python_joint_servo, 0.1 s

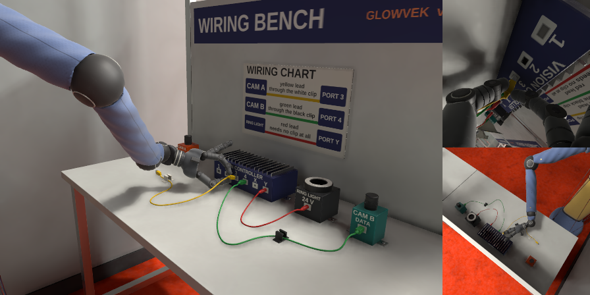R joints 55 47 -104 84 36 -69 55, 918 -502 57, 77 -54 -34, 55 30 78, 65, tips 0 -24 177, 15 127 155, -15 1 170. Torso joints 929. Base. Camera 87 -1428 518, 63 73 -28, 76 -65 1
arm.servo_j([0.965, 0.827, -1.810, 1.463, 0.631, -1.197, 0.951])
arm.gripper.move(0.065)
arm.move_thumb(0.000, -0.024, 0.177)
arm.move_index(0.015, 0.127, 0.155)
arm.move_middle(-0.015, 0.001, 0.170)
torso.move(0.929)
base.move(0.000, 0.000, 0.000)

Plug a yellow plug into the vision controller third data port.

arm.servo_j([0.962, 0.824, -1.800, 1.453, 0.621, -1.188, 0.956])
arm.gripper.move(0.051)
arm.move_thumb(0.000, -0.012, 0.173)
arm.move_middle(-0.015, -0.016, 0.160)
